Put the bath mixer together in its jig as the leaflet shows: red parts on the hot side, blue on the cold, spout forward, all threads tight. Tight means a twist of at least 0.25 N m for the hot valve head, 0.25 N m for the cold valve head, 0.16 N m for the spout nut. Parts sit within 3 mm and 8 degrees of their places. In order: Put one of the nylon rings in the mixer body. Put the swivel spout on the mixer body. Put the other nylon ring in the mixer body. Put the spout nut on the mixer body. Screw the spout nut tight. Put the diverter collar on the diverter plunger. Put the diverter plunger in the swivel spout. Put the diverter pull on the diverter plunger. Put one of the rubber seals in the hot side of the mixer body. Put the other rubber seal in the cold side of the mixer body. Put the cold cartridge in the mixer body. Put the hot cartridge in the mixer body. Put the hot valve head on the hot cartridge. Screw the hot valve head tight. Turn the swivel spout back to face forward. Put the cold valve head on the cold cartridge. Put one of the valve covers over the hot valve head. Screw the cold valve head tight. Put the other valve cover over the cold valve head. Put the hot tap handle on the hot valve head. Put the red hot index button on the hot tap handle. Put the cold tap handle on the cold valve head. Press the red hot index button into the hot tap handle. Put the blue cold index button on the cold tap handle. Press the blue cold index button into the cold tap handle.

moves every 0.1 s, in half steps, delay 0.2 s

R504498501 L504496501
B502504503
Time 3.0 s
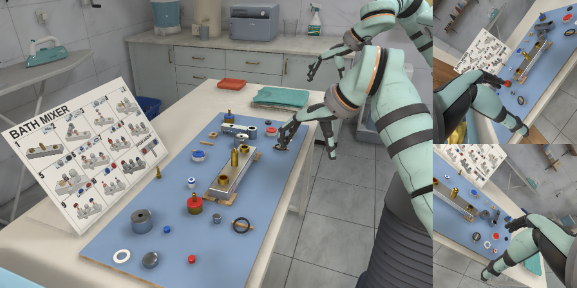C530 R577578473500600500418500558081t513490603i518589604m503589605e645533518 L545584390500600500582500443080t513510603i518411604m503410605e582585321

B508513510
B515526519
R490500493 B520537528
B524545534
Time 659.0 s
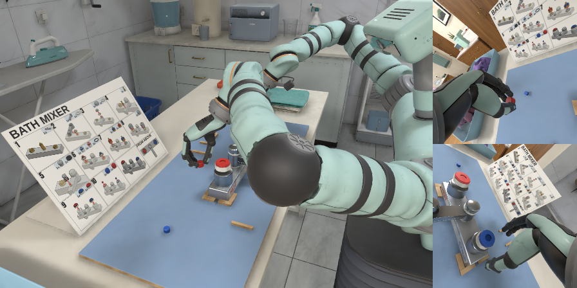C530 R525606480499600500400499494062t513502605i520577606m505577606e611553526 L489597403500600500596500529009t512472604i520451605m505450605e520558336

R556482552500514500500t500497500i500503500m500503500 L528514560
R556482550501516498500t500494499i500505499m500506499 L529514558
R558480550501516498500t500496499m500504499 L529514557
R559480553501514498500t500494499i500506499m500507500 L526516554
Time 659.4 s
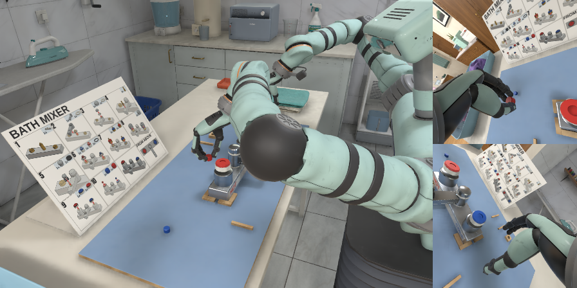C530 R536603490499600499400499505073t513496605i520583606m506582606e623555530 L494601415500600499596500529009t512472604i520451605m505450605e518556346

R561484554501516498500 L521518548
R561488554501520498500m500503500 L518516537e494516542
R561492554502522499500 L513516527
R563494556502522499500 L509518517
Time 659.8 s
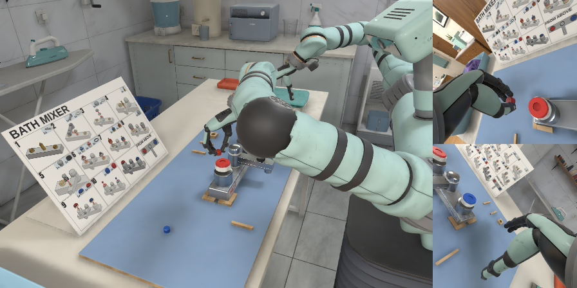C530 R549600502499600499401499517081t513490603i520589604m506589606e639559532 L499605427500600499596500529009t512472604i520451605m505450605e518555358

R563494556501522498500 L507516510
R564496558501522498500e559544490 L507514506
R564496560501524498500 L504514501
R562496558501524498500 L502512499
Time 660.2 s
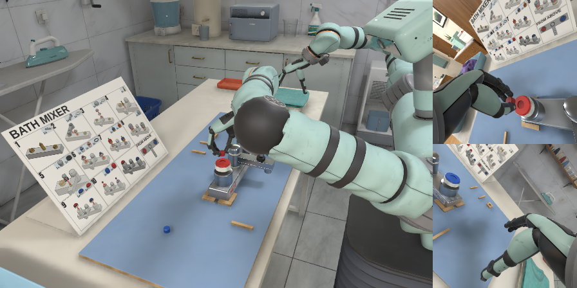C530 R564599517499600500406499535081t513490603i520589604m506590605e659570531 L501610432500600499596500529009t512472604i520451605m505450605e517558364

R565494557502522499500e551534484 L501508498
R567498555502522499500
R563500550500522500500
R539500530501514498500
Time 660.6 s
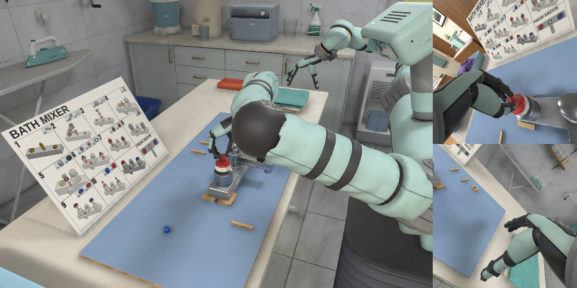C530 R576599529499600500413500549081t513490603i520589604m506590605e668577527 L501613433500600499596500529009t512472604i520451605m505450605e517560365

R512496510
R500496500
hold
R503496497 L503496497
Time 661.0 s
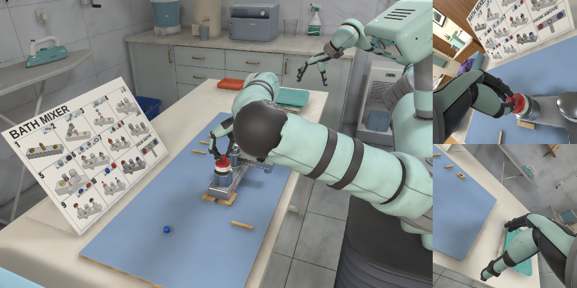C530 R585599536500600500418500557081t513490603i520589604m506590605e675580524 L502613433500600499596500529009t512472604i520451605m505450605e517560365

Lt502495499m500504498
R503496497 L503496497
R501496496 L502498494
L502498494
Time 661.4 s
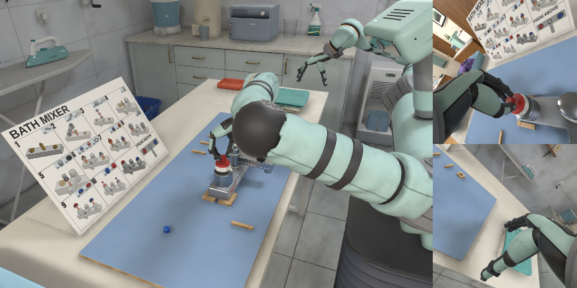C530 R585599536500600500418500557081t513490603i520589604m506590605e675580524 L502613433500600499596500529009t513472604i520451605m505450605e517560365

R501496496
Lt499494498m500503499
hold
L501498498
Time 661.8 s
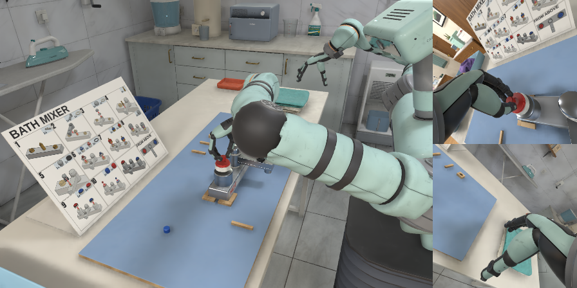C530 R585599536500600500418500557081t513490603i520589604m506590605e675580524 L502613432500600499596500529009t514473604i520451605m505451605e517560364

L501502498
L500504500
L500504500
hold
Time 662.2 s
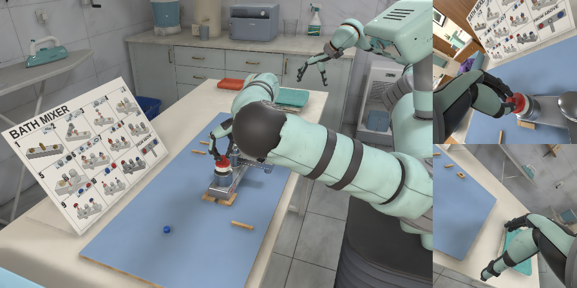C530 R585599536500600500418500557081t513490603i520589604m506590605e675580524 L502613432500600499596500529009t513473604i520451605m505450605e516560365

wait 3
L501498498
hold
L501498498
hold
